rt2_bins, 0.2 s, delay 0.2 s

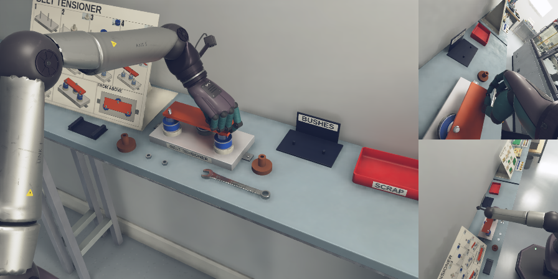R 619 -72 959, 0 0 -100, -8 -100 0, 2, tips 17 35 106, 18 58 108, 7 45 62, -10 43 56, -22 42 51. Base. Camera -100 -523 1641, 64 43 -64, 52 -85 -6

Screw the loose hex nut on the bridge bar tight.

0 129 128 128 128 129 204 229 128 128 128 128 128 128 128 128 130 128 127 129 128 128 129 128 128 128
